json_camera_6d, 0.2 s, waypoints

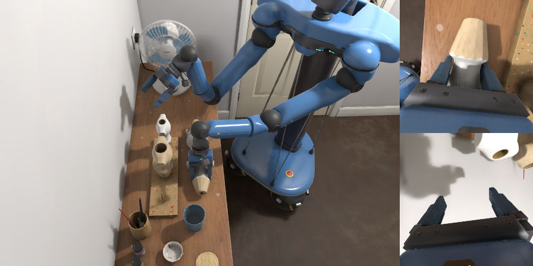R -197 -147 1232, -69 72 12, 58 64 -51, 94. L 4 184 1282, 1 87 49, -100 3 -3, 61. Camera 1141, 0 -62 -78
{"right": {"position": [-0.197, -0.147, 1.232], "rotation": [0.443, 0.277, 0.853, 0.577, 0.639, -0.508], "gripper": 0.094}, "left": {"position": [0.004, 0.184, 1.282], "rotation": [0.038, 0.489, -0.872, -0.999, 0.031, -0.026], "gripper": 0.061}}

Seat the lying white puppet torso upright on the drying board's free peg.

{"right": {"position": [-0.197, -0.147, 1.232], "rotation": [0.442, 0.278, 0.853, 0.578, 0.639, -0.508], "gripper": 0.094}, "left": {"position": [0.002, 0.174, 1.255], "rotation": [0.070, 0.482, -0.873, -0.997, 0.017, -0.071], "gripper": 0.051}}
